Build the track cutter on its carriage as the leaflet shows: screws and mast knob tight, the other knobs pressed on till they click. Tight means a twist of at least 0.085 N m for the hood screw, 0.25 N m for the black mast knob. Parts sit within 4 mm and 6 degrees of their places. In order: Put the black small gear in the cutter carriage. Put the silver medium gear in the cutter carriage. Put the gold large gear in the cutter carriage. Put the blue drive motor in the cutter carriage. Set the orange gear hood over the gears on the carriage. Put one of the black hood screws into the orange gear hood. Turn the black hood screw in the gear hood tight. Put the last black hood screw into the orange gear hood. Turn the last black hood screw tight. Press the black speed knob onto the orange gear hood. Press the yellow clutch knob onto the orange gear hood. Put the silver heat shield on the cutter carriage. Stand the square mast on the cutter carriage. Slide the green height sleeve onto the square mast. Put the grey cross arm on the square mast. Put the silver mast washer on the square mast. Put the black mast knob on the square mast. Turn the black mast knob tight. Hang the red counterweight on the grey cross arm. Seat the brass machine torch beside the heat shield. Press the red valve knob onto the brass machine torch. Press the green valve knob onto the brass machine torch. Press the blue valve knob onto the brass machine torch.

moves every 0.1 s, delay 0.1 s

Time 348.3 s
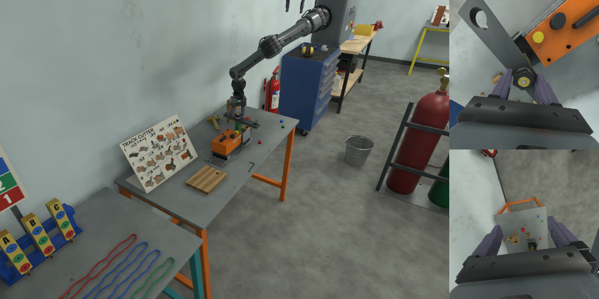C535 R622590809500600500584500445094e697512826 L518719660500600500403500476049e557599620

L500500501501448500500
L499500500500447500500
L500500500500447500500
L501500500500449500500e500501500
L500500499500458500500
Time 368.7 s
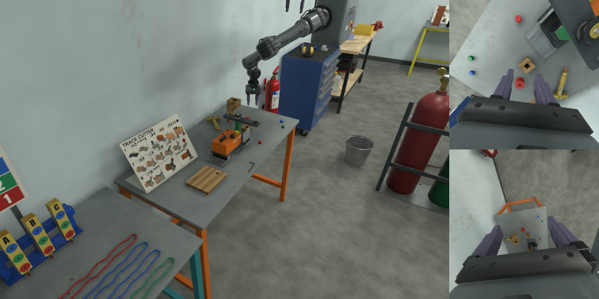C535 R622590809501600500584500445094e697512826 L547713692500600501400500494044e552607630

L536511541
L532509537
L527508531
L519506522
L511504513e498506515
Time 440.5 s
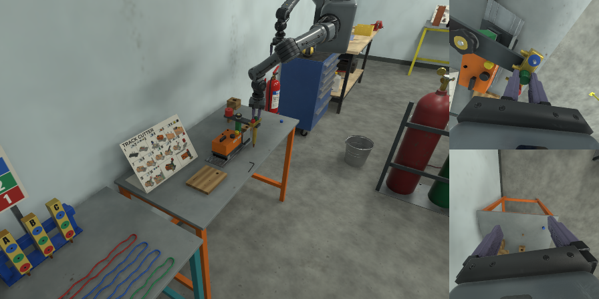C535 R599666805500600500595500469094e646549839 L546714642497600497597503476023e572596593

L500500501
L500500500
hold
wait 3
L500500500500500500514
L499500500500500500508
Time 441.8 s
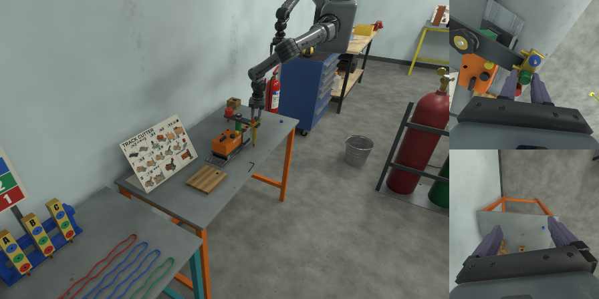C535 R599666805500600500595500469094e646549839 L546714642497600497597502476031e572596592

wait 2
L500498500
L500494500
L500488500
L500484501
L502482503
L505484508
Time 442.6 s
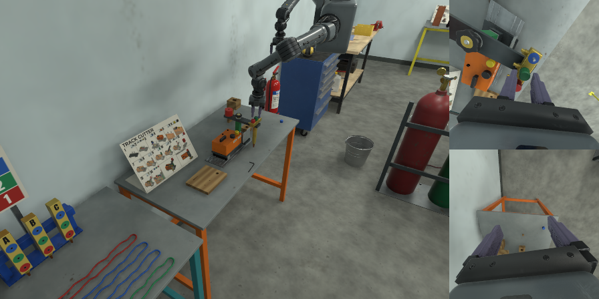C535 R599666805500600500595500469094e646549839 L546709643497600497597503476031e573595591

L511493516501500499500
L516504524502500499500
L522515532502500499500
L525521538503500499500
L527524540503500499500e481516527
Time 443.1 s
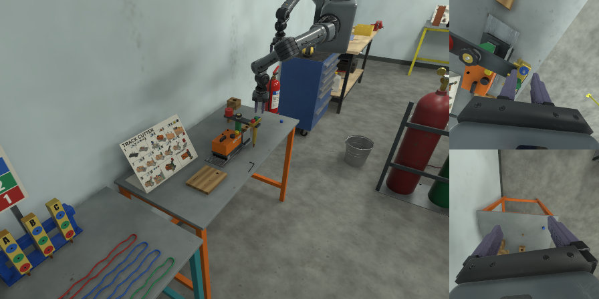C535 R599666805501600500595499469094e646549839 L553708653498600499597502476031e570596594

L528525540503500499505
L527524541503500499500
L527524540503500499500
L526523541504500499500
L527523541504499499500
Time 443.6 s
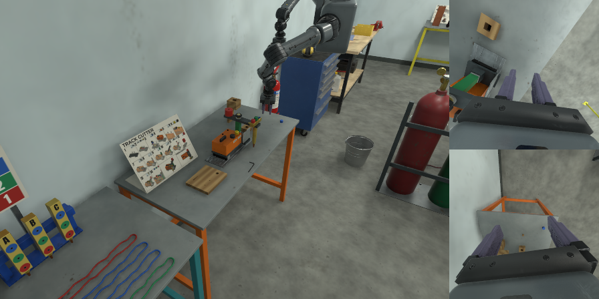C535 R599666805501600500595499469094e646549839 L568722675500600505597501476036e561608611

L527524540503499499500
L527524539503500499500
L528523539504500499500
L528523540504500500500e503526536
L527524540503500499500
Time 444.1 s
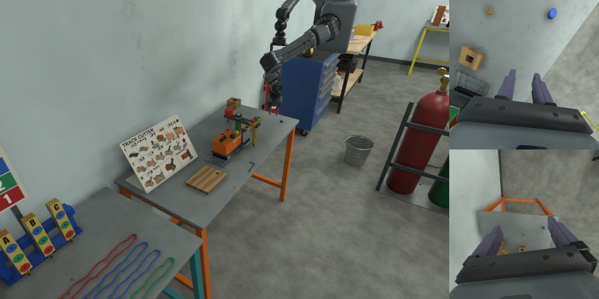C535 R599666805501600500595500469094e646549839 L584735697502599511597501477036e560623630

L526523540503500499500
L527523540503500499500
L527524540503500499500
L525522537503500499500
L521520531503500500500
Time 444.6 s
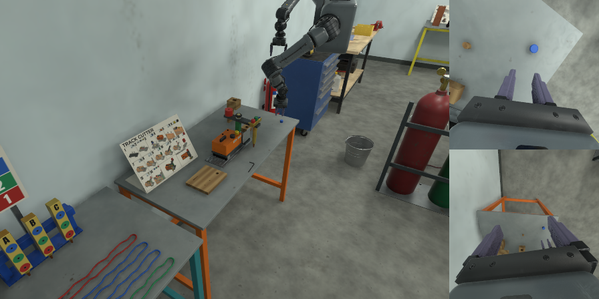C535 R599666805501600500595499469094e646550839 L600750721504598517597500477036e568640654

L515517523502500500500
L510514515
L505510507501500500500
L502507502
L500505500
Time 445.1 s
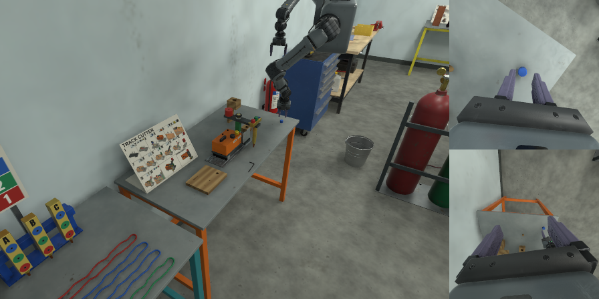C535 R599666805501600500595499469094e646550839 L607757731504598520597500477036e573645661

hold
L500501500
hold
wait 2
L500502500
L499504500
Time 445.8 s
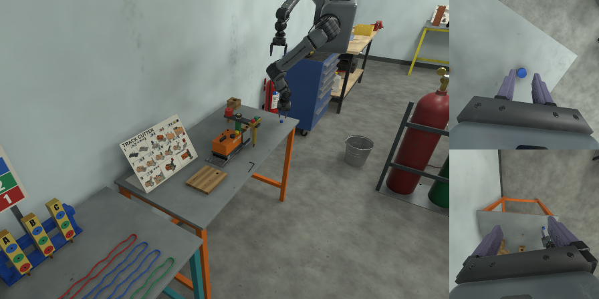C535 R599666805500600500595500469094e646550839 L607759731504598520597500477036e574646661

L499508500
L499511499
L499513499500499500500
L499514501
L500512501
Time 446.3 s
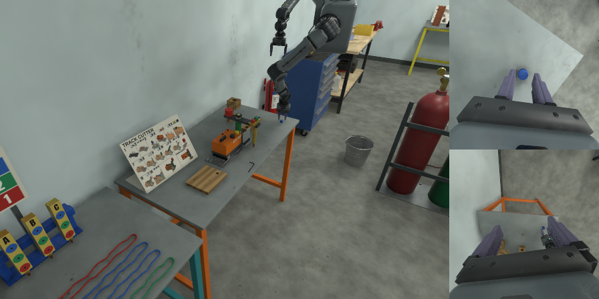C535 R599666805500600500595500469094e646550839 L606763730504598520597500478036e576648662

L500510500
L500508500
L500505500
hold
hold
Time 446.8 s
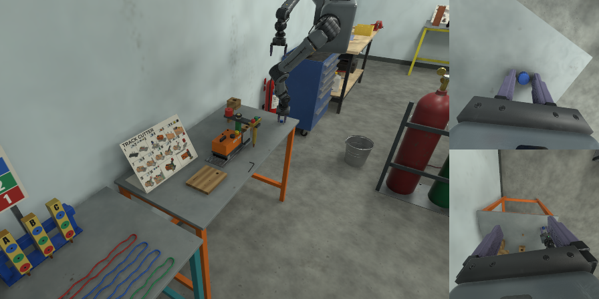C535 R599666805501600500595500469094e646550839 L606768731504598520598500478036e579650664

L500500500500500500464
hold
hold
hold
hold
hold
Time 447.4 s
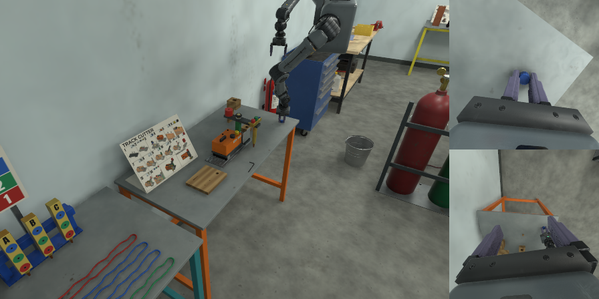C535 R599666805500600500595500469094e646550839 L606769731504598520598500478022e579650664

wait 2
L500498500
L500495500
L500492500
L499489500
L497484496
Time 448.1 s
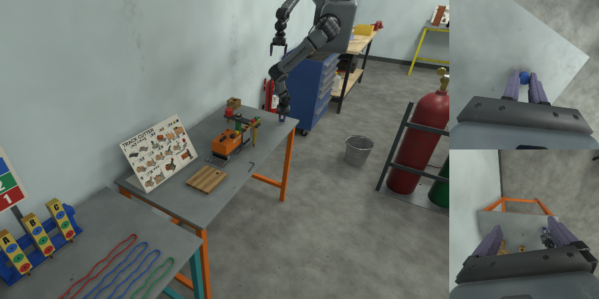C535 R599666805500600500595500469094e646550839 L606766731504598520597501478022e578649663

L494481490
L488478481
L483475474
L477472467500501500500
L475471462
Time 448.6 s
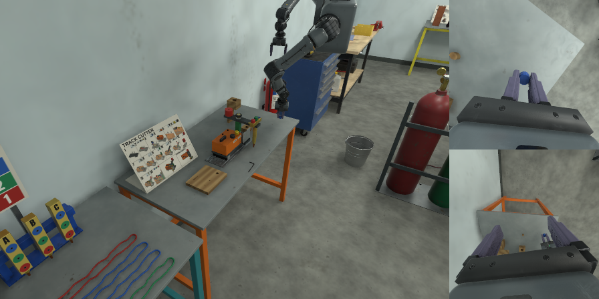C535 R599666805500600500595500469094e646550839 L600754721504598520597501478022e569642654

L474471461
L474471461499500500500
L473470461
L474470460499501500500
L473470460
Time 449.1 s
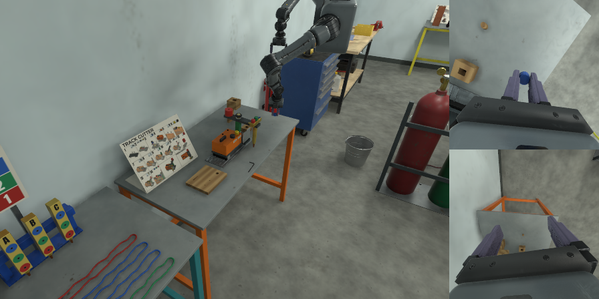C535 R599666805500600500595500469094e646550839 L585737700504598519597501477022e561626631

L474470461
L474471461
L474471460499500501500
L474471460
L474471460
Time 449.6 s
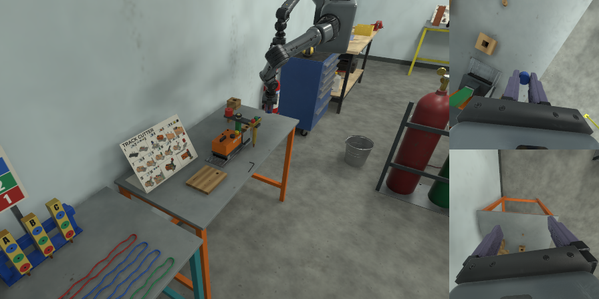C535 R599666805500600500595500469094e646550839 L570720678503598519597502476022e563608607

L474471461500501500500e520472467
L474471461
L475473463
L477478466499500500500
L482489475
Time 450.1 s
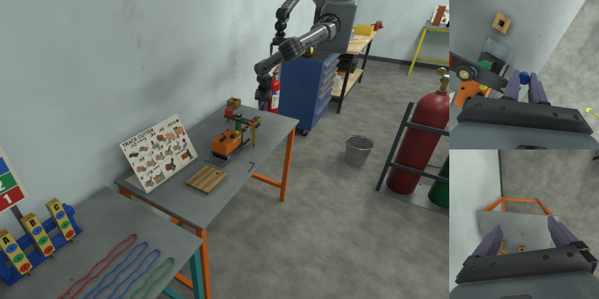C535 R599666805500600500595500469094e646549839 L555704655503598518597502476022e578593586

L488501483
L494511492
L498516497
L500515500
L500509500
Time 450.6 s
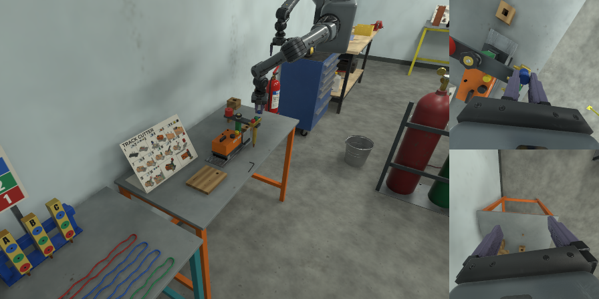C535 R599666805500600500595500469094e646549839 L552708651503598518597502475022e578594586

L500504500
L500501500
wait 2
L500501500
L500503500
L500504499
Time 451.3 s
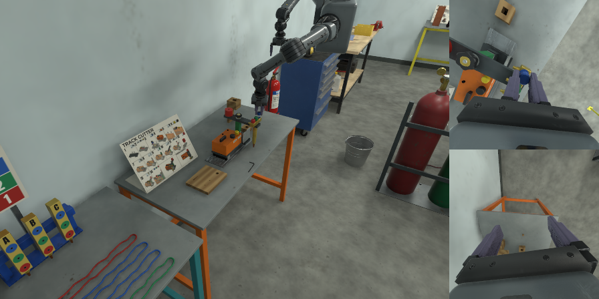C535 R599666805500600500595500469094e646549839 L552710651503598518597502475022e577595587

L500505499
L500506499
L501506500
L500505500
L500505500
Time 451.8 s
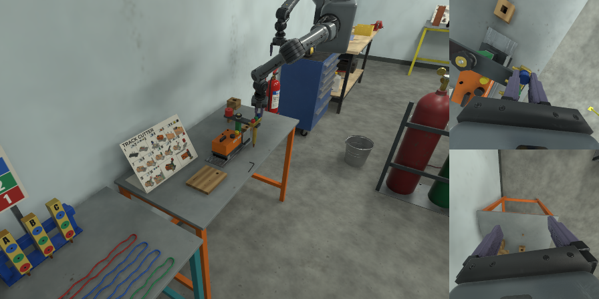C535 R599666805500600500595500469094e646549839 L552713650503598518597502475022e576596588

L500506500
L500506500
L500508500
L500509499
L500500500
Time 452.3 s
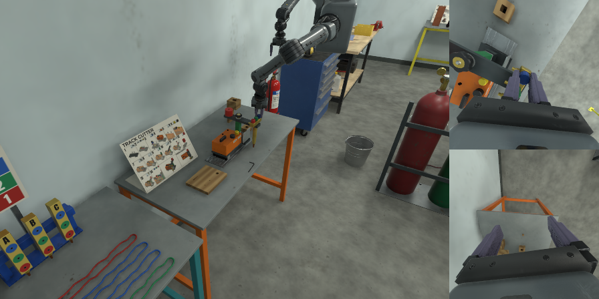C535 R599666805500600500595500469094e646549839 L552714651503598519597502475022e576597588

hold
hold
hold
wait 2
L500500499500500501514
L500500499500500501509
